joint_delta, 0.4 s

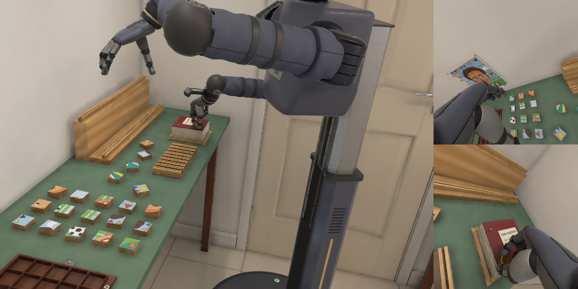R joints -37 24 15 130 -8 -85 75, 265 -444 858, 0 0 -100, 32 -95 0, 7, tips 14 30 125, 19 59 124, 7 45 70, -10 42 62, -21 40 56. L joints 99 16 -85 106 64 -94 88, 508 -29 1182, 0 0 -100, -100 0 0, 96, tips 15 12 123, 21 -106 124, 4 -106 125, -13 -107 122, -28 -104 102. Torso joints 794. Base. Camera 466 1025 1470, -17 -89 -42, -98 15 8

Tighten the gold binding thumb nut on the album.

R499500501500500500500505t505496499i497506500m500500500r500500500l500500500 B500500500
